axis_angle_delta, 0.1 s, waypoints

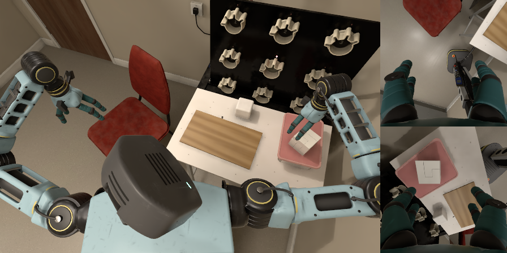R 369 -496 274, 0 0 -100, -60 80 0, 101, tips 19 -59 131, 19 58 131, -19 59 131, -19 -59 131. L 399 290 411, 0 0 -100, 0 -100 0, 112, tips 19 66 131, 19 -66 131, -19 -66 131, -19 66 131. Base. Camera -26 -112 1020, 49 5 -87, -4 -100 -8

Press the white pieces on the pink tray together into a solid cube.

done
